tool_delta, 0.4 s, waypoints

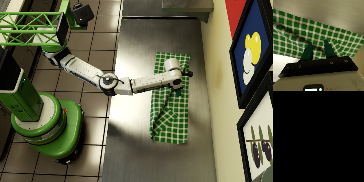R 173 1325 845, 18 98 -3, 30 -9 -95, 39. Camera 2339, -4 84 54, 100 5 0

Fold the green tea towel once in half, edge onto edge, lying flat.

R440596512498495558501
